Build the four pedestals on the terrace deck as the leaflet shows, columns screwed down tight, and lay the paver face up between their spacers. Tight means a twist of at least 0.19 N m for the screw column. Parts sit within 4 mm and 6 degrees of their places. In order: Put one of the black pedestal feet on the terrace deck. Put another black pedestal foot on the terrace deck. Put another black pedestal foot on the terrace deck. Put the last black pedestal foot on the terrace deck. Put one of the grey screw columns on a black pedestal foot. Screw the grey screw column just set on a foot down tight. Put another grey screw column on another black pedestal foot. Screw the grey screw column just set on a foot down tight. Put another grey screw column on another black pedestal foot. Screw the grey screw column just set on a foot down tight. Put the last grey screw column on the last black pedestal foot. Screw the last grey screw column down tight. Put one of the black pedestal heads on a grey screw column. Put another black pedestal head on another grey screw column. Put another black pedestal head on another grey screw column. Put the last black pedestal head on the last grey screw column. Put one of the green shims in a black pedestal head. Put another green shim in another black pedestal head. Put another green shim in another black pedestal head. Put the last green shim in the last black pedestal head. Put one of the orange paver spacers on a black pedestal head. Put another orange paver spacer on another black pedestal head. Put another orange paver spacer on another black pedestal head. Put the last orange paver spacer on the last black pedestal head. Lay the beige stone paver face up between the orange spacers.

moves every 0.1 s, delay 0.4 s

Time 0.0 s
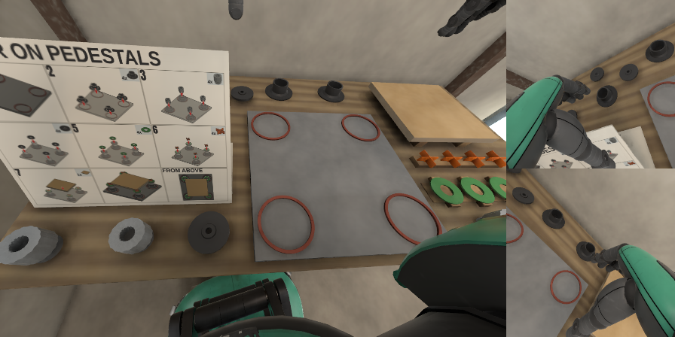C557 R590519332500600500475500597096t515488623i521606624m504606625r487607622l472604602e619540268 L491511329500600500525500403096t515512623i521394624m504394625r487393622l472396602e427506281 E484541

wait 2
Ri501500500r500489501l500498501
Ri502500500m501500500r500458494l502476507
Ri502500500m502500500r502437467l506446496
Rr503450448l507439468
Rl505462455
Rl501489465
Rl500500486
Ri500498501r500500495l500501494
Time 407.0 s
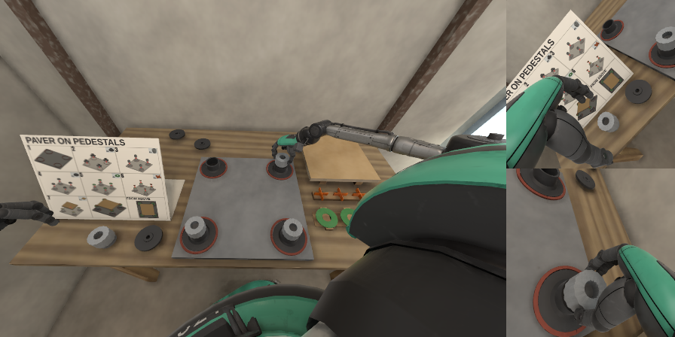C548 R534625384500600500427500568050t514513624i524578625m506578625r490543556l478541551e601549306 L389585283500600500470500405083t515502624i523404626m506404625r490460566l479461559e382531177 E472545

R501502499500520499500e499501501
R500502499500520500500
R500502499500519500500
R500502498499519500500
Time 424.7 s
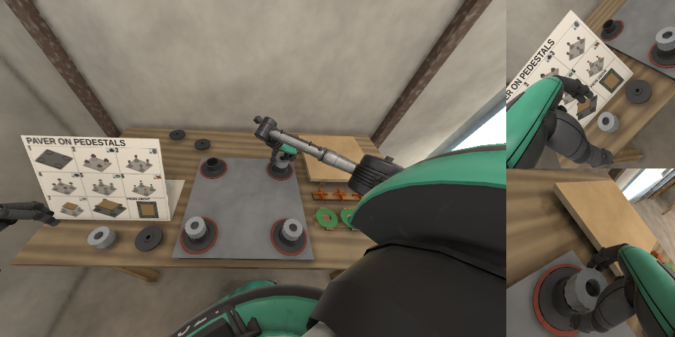C548 R534627384500600500592500538076t516502625i524593626m506592626r490540560l478540554e572572315 L389585283500600500470500405083t515502624i523404626m506404625r490460566l479461559e382531177 E472545

R500499500r500500502l500500501
R500498500
hold
R500498500l501499501
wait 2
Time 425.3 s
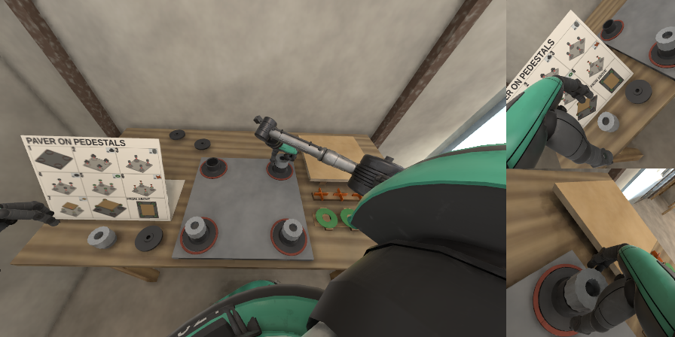C548 R534627384500600500592500538077t515501625i523592626m506593626r490540565l478540558e572572315 L389585283500600500470500405083t515502624i523404626m506404625r490460566l479461559e382531177 E472545

hold
R500500500500496500500
R500500500500491500500
R500500499500484500500
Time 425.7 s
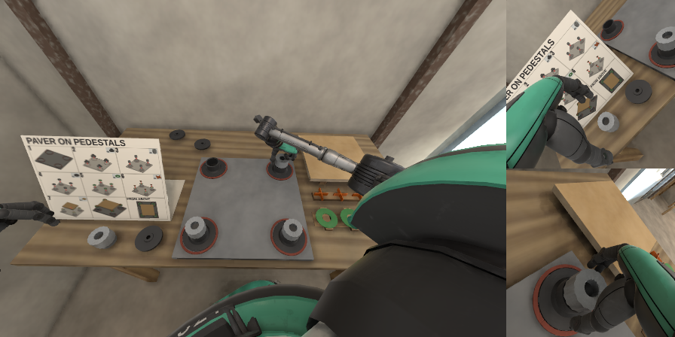C548 R534626384500600500592500538077t515501625i523592626m506593626r490540566l479539560e572572315 L389585283500600500470500405083t515502624i523404626m506404625r490460566l479461559e382531177 E472545

R501499500500479500500
R501499500500473500500
R500499500500470500500
R500500500500469500500e529481493
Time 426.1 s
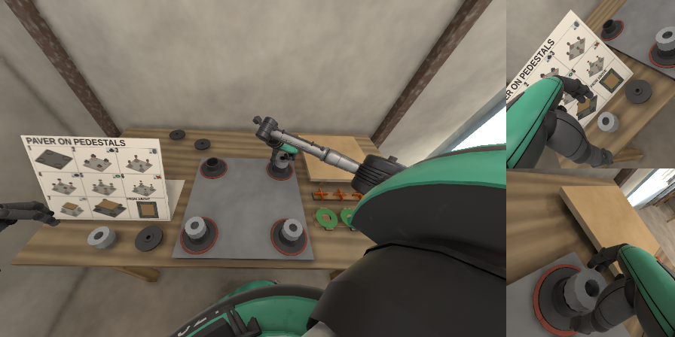C548 R534626384500600500589500546077t515501625i523592626m506593626r490540566l479539560e574571314 L389585283500600500470500405083t515502624i523404626m506404625r490460566l479461559e382531177 E472545

R500500500500468501500
R501500499500468501500
R500500499500468501500
R500499500500468501500
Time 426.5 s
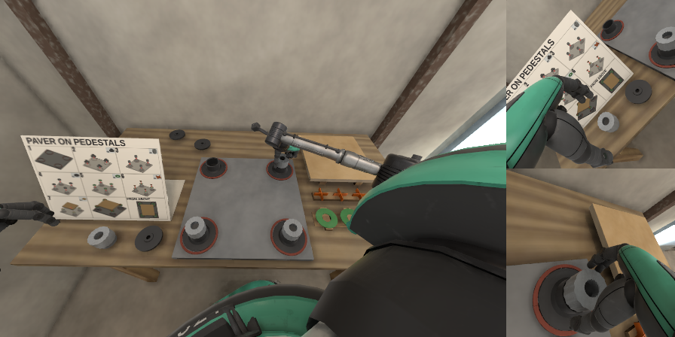C548 R534626384501600500563500578077t515501625i523592626m506593626r490540566l479539560e583567311 L389585283500600500470500405083t515502624i523404626m506404625r490460566l479461559e382531177 E472545

R500500500500468501500
R501500500500468501500
R501500500500469501500
R501499501500469501500
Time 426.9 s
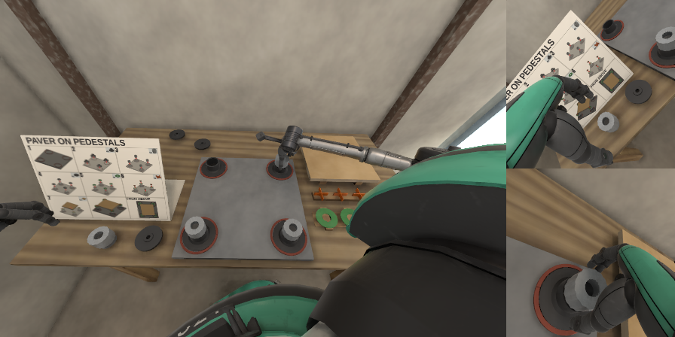C548 R534626384500600500520500598077t515501625i523592626m506593626r490540566l479539560e594559308 L389585283500600500470501405083t515502624i523404626m506404625r490460566l479461559e382531177 E472545

R500500501500468500500
R500499501500468500500
R501499501500468501500
R501499501500469501500
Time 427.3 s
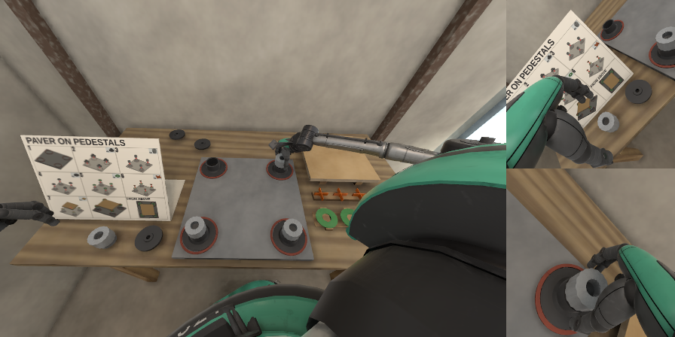C548 R534626383500600500474500596077t515501625i523592626m506593626r490540566l479539560e600551305 L389585283500600500470501405083t515502624i523404626m506404625r490460566l479461559e382531177 E472545

R501500501500469501500
R500499501500468501500
R499499500500467501500
R499499500500467500500
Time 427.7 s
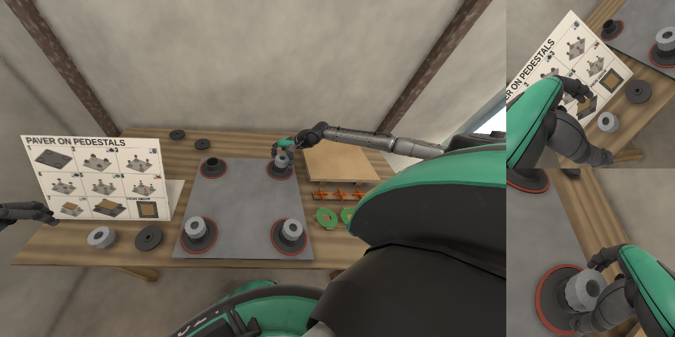C548 R535626384501600500432500574077t515501625i523592626m506593626r490540566l479539560e601548305 L389585283500600500470500405083t515502624i523404626m506404625r490460566l479461559e382531177 E472545

R499500500500468500500
R500499500500468500500
R500500500500468500500
R500500500500468500500
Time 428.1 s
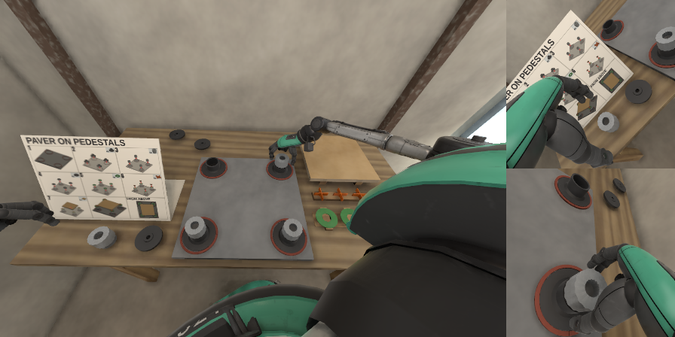C548 R534626384500600500406500535077t515501625i523592626m506593626r490540566l479539560e598552308 L389585283500600500470500405083t515502624i523404626m506404625r490460566l479461559e382531177 E472545

R500500500500468499500
R500500500500468499500
R500500500500468499500
R500499500500471499500
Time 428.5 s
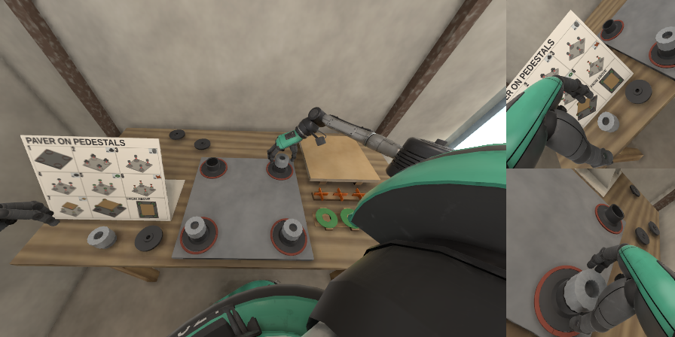C548 R534626384499600500401499489077t515501625i523592626m506593626r490540566l479539560e588558314 L389585283500600500470500405083t515502624i523404626m506404625r490460566l479461559e382531177 E472545

R500499500500475499500
R501500500500482499500
R501500500500488499500
R500500500500494499500
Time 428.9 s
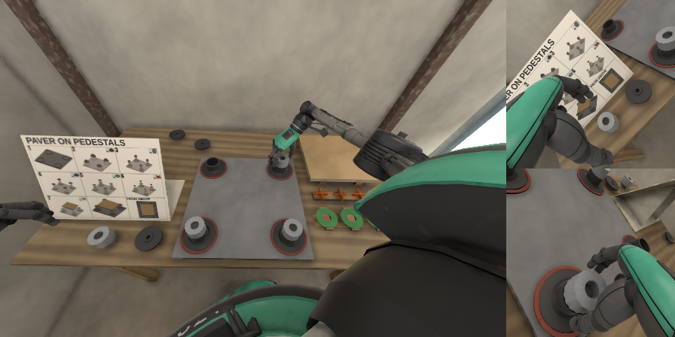C548 R534626383499600500417499445077t515501625i523592626m506593626r490540566l479539560e573560322 L389585283500600500470500405083t515502624i523404626m506404625r490460566l479461559e382531177 E472545

hold
hold
hold
Rt500504500i500496500m500495500
